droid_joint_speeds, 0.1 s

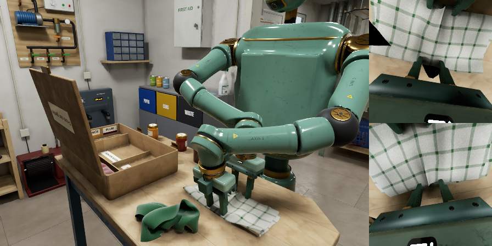R joints 77 0 -109 89 94 -85 121, 353 56 16, 3 0 -100, -1 -100 0, 41. L joints 63 9 -75 63 104 -111 -93, 473 57 19, -21 0 -98, 1 100 0, 40. Torso joints 389. Base. Camera 928 405 438, -65 -70 -30, -73 68 1

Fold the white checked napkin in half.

[-0.04, -0.02, -0.01, -0.06, -0.02, 0.02, -0.04, 0.66, -0.02, -0.01, 0.00, -0.03, -0.03, 0.02, -0.03, 0.64, 0.000, 0.000, 0.000, 0.00]
